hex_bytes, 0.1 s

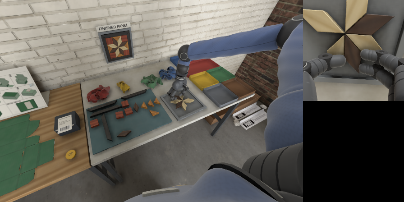R 194 712 680, 0 100 0, -89 0 -46, 26, tips 0 -27 160, 15 22 161, -15 22 161. Camera 1538, 0 74 67, 100 0 0

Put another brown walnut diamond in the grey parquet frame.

800800800800800800ECE80072788C8008B3865800887847
